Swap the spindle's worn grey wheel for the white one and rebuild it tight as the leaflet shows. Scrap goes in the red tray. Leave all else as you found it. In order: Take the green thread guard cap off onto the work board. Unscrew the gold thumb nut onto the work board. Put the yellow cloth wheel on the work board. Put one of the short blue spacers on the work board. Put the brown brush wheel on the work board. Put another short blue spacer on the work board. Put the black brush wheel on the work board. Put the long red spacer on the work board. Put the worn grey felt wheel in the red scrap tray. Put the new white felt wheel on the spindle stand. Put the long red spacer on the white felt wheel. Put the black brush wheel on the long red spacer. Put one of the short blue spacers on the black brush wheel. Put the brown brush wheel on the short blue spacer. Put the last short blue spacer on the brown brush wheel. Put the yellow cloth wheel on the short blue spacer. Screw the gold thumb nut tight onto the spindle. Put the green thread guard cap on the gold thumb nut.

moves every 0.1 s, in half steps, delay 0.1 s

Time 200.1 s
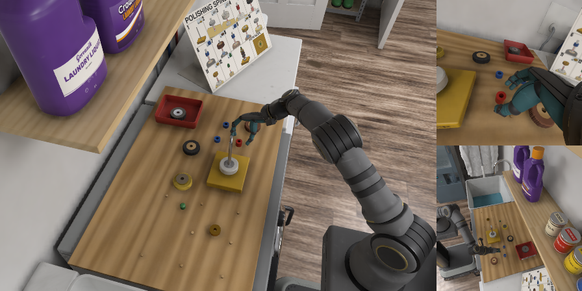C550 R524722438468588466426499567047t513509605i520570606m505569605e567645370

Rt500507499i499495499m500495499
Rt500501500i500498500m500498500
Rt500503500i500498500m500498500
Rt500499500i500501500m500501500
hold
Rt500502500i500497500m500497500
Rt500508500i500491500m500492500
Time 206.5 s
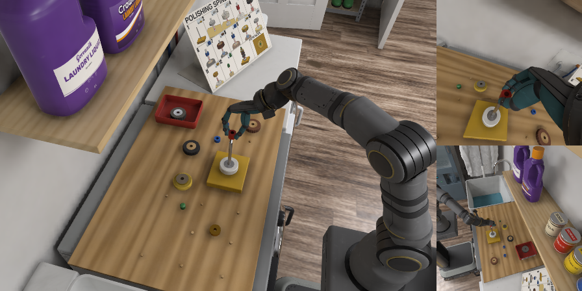C550 R514681406477593470418498556015t514525605i520551605m505553605e580618340

R501572498e475512509
R503590499e467518514
R504606502t499508498i500496499
R504610502t499508497i499495498m500494498
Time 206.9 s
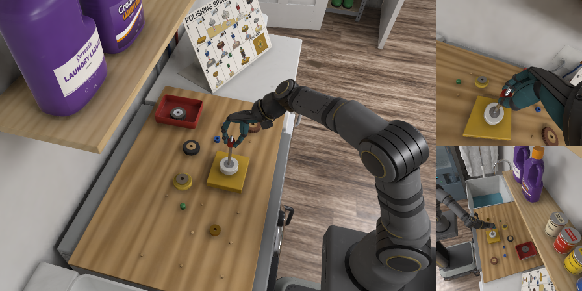C550 R514691406477593470417498556014t514526604i520552605m505553605e577620342

R504606502t499509497i499494498
R504584502t499510497m500493497
R504562502
R502536501
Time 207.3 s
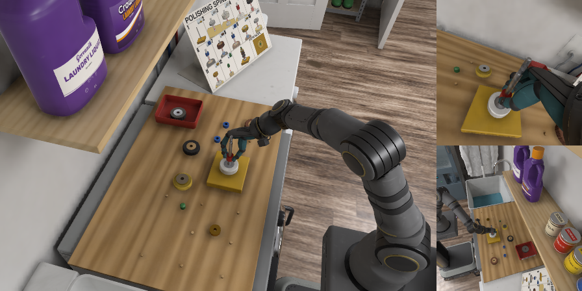C550 R514707406477593470417498556014t514526604i520552605m505553605e571624346

hold
hold
hold
hold
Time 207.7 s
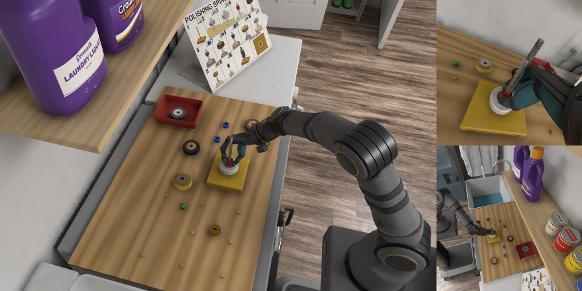C550 R514712406477593470417498556014t514526604i520552605m505553605e569626347

R502498501500502500500t499507498i499495499m500495498
R502498501500504500500t500502499i500498499m500498499
R502496501500506500500t500499500i500501500m500501500
R502490501t500499500i500501500m500501500
R502474501t500498500i500502500m500502500
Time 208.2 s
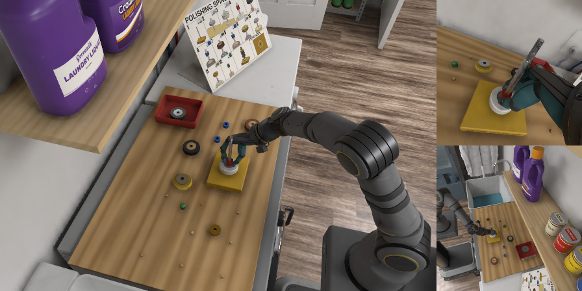C550 R514712406476593471419498558016t514525604i520553605m505555605e570625347

R502454501500502500500t500497500i500502500m500502500
R502424501t500494500i500507500m500505500
R500396500t499489500i500513499m500511500
R500378500t499490500i500511500
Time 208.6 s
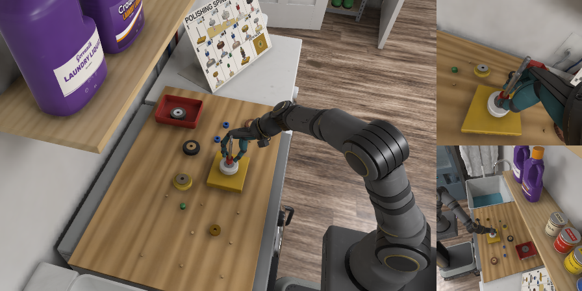C550 R514704406476593471419497559025t514521604i520558605m505559605e572623345

R500372500
R499378502t500496500
R494388503
R485406515497500501500e498500495
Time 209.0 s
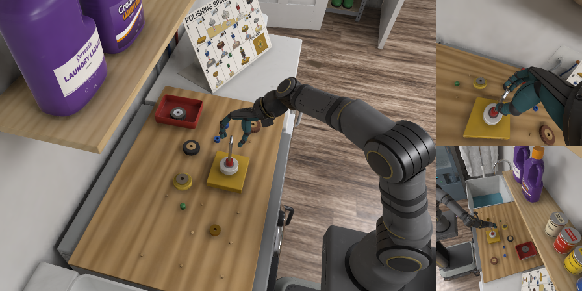C550 R514684406476593471419497559042t513512604i520567605m505567605e580619340

R473424528
R454452550495500502500
R435478572494498503500
R417510589491498504500
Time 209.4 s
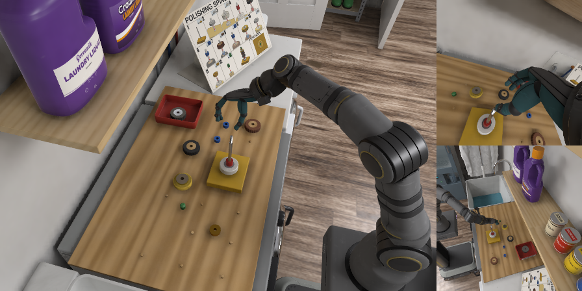C550 R509673411475592469419498559043t513512604i520567605m505567605e577620341

R408538600490498506500
R410574597489498508500
R418602587489498508500
R434624571
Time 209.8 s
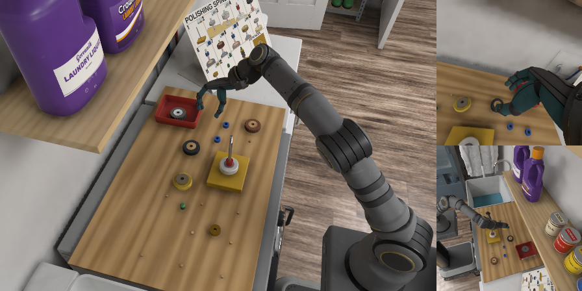C550 R495679426475590464418500558043t513512604i520567605m505567605e564635357

R449638554
R465642535
R478638522
R489618512
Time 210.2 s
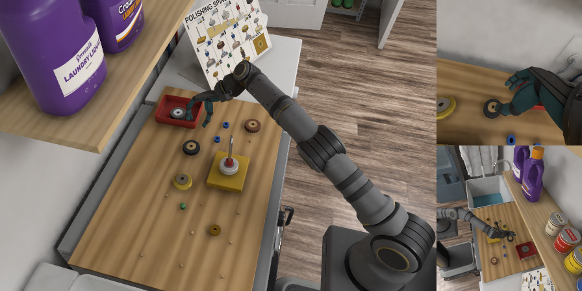C550 R487700434473588461418500557043t513512604i520567605m505567605e561654370

R494590506
R497556501
hold
hold
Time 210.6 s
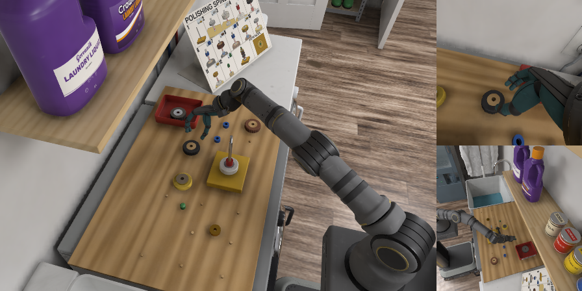C550 R486714435473588462418500558043t513512604i520567605m505567605e560661373

hold
R500500500
hold
R500502500t500497500i500502500m500502500
R496510495t500492500i500508500m500508500
R491524491t500487500i500513500m500513500
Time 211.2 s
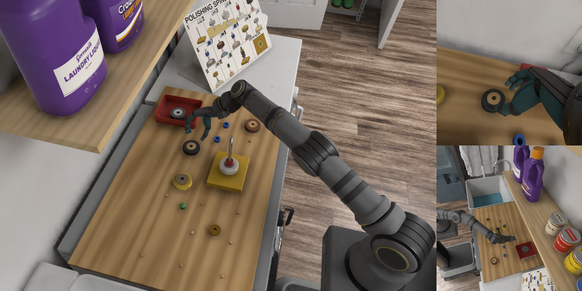C550 R486714435473588462418499558044t513511604i520568605m505567605e559661373

R486536483
R484546480t500493500e482514488
R484546480
R486542483
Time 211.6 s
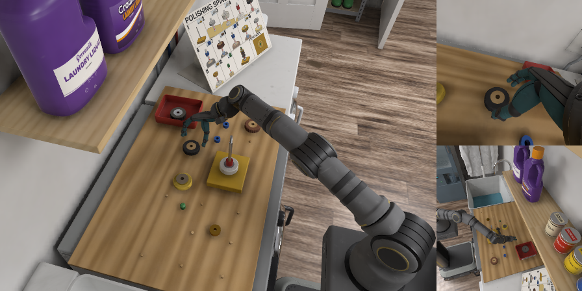C550 R485719433472588462418499558068t513499604i520580606m505580605e558662372

R491528488
hold
R497506496
hold
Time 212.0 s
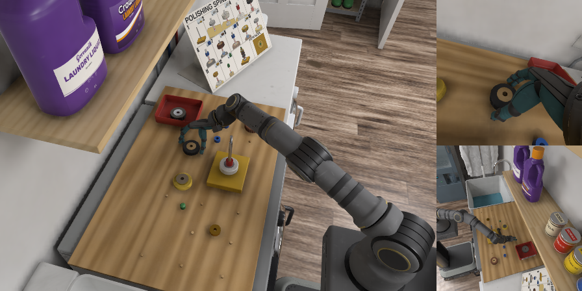C550 R483725431472588462418499558070t513498604i520580605m505580605e556664371

hold
Rm500501500
Rt500503500i500498500m500497500
Rt500509500i500492500m500491500
Rt500512500i500489500m500488500
Rt500505500i499498500m500498500
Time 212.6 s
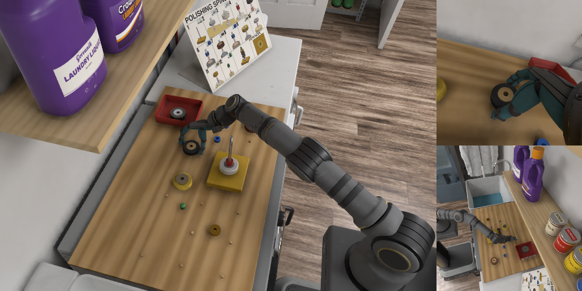C550 R483725431472588462418499558064t513501604i520578606m505578605e556664370

Rt501511500i499496500m500495500
Rt501516499i499494500m500493499
R500496500t501516499i500492500m500491499
R502480501t500515498i500491499m500490498
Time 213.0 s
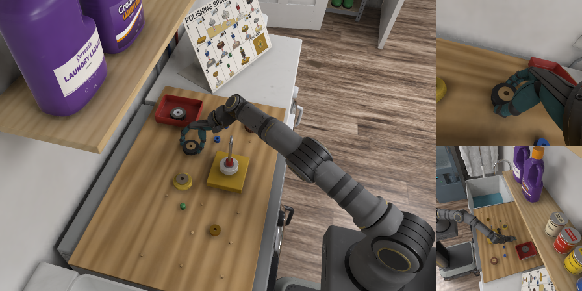C550 R483725431472588462418499558051t513509605i520573606m505573605e556664371

R503458499t500516498i500491499m500490499
R504420497
R505384496
R508356493
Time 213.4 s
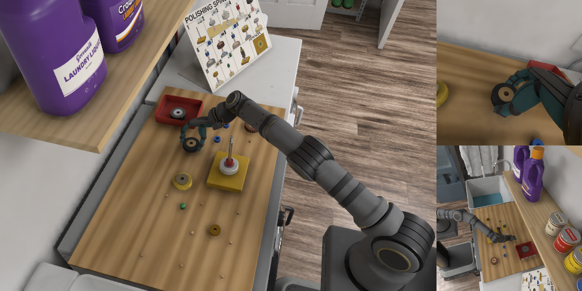C550 R483720431472588462418499558050t513509605i520571605m505571605e557661370

R516340488
R529336480
R545340468
R567354450501500498500e532392431
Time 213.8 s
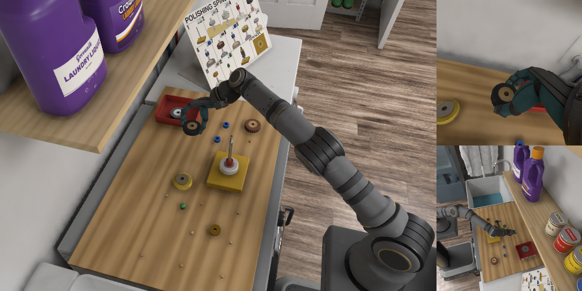C550 R485696429472588462418499558050t513509605i521571605m505571605e559650366

R587372434504498497500
R603406422504498497500
R610440417504498497500
R603476422502498496500
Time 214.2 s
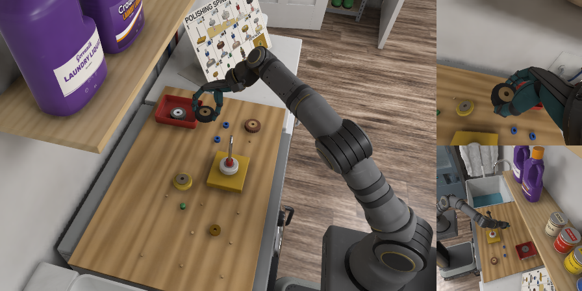C550 R497675420473589464418499558050t512509605i521571605m505571605e565632354

R585498433
R562522450
R539534467
R521532482t502517498i498493500
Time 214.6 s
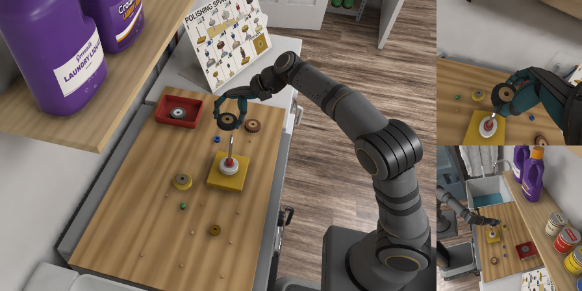C550 R511672409473590465418498558050t513509605i521571605m505571605e577620342

R509520491
hold
hold
hold
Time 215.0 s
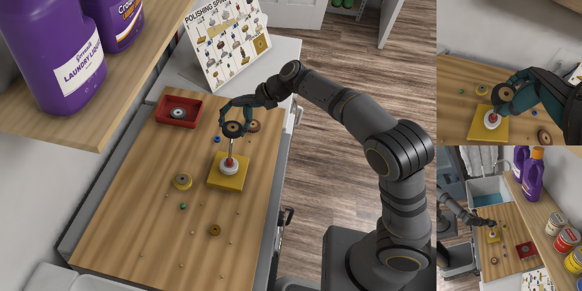C550 R514676407474590465418499557050t514509605i520571605m505571605e580619341

R500500500501500498500
hold
hold
hold
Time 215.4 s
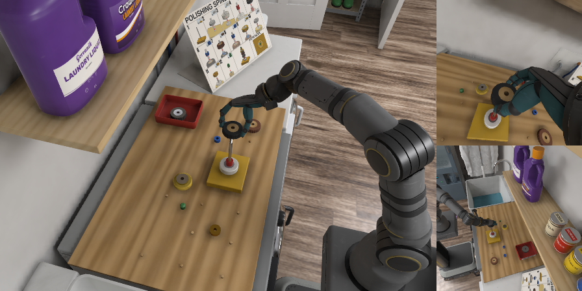C550 R514676407475590465418499557050t514509605i520571605m505571605e580619341

R496508498
R495514497
Rt500516498i500492500
hold
R500502500
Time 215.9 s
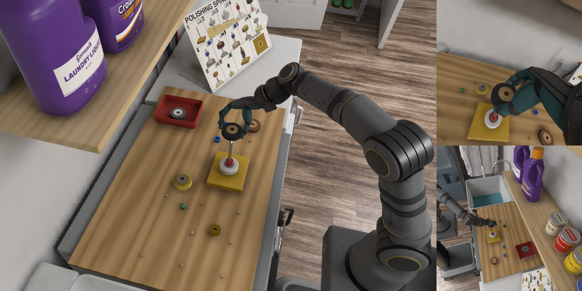C550 R514678407475590465418499557050t514509605i520571605m505571605e579619341

hold
R500500500
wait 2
R500504500
R500510500
R500512500
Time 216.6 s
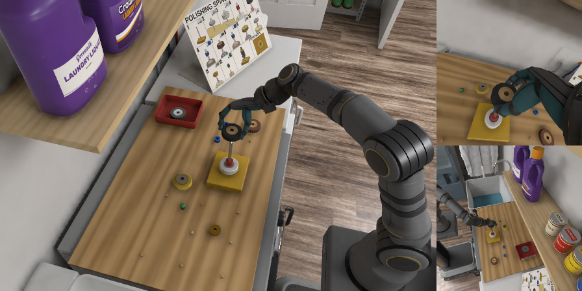C550 R514678406475590465418499557050t513509605i520571606m505571605e579619341

R500514500
Rt499516498
hold
hold
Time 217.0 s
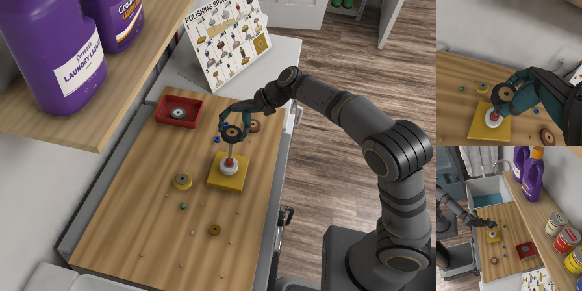C550 R514680406475590465418499557050t513509605i520571606m505571605e579619341

hold
hold
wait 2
R500514500
R500530500
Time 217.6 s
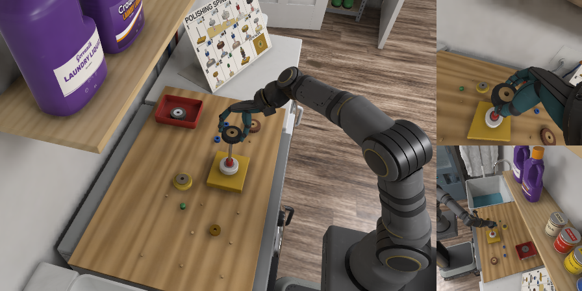C550 R514681406475590465418499557050t512509605i520571606m505571605e579619341

R501548498
R499562497
R499578497
R498590499e466522516
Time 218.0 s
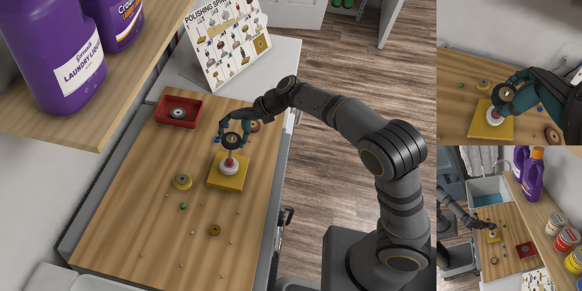C550 R514688406475590465418499557050t512509605i520571606m505572605e578620342

R498594499t502516498
R500588500
R500570500
R502550501
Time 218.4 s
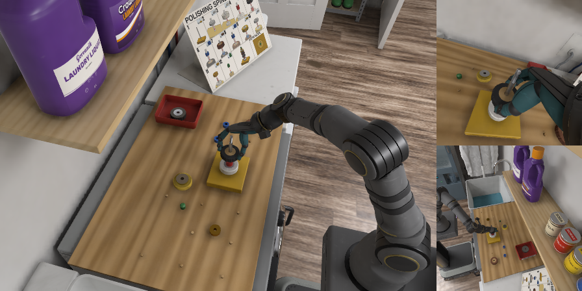C550 R513702406475590465418499557050t512509605i520571606m505572605e572623345

R502530501
hold
hold
hold
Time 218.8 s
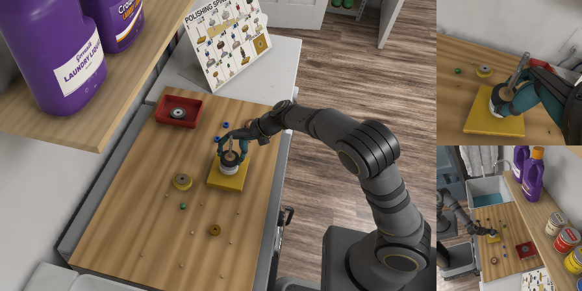C550 R514707406475590465418499557050t513509605i520571606m505572605e570625347

hold
R500502500500502500500t500508499i499496500m500495499
R500500500500504500500t499500500i499500500m500499500
R500498500t500499500i500501500m500501500
R500492500500504500500t500499500i500502500m500502500
R500476500t500498500i500502500m500502500
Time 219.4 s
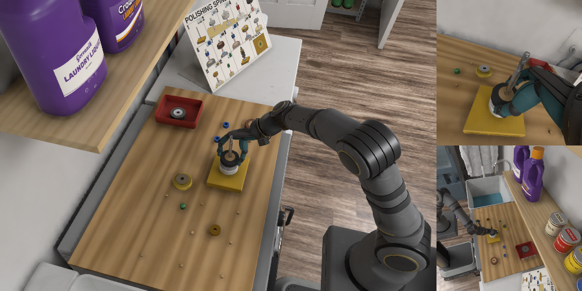C550 R514707406474590466419499558053t513508604i520573606m505573605e570625347

R498454499t500497500i500503500m500503500
R497424501t500491500i500508500m500508500
R497398501i500506500m500506500
R500382500
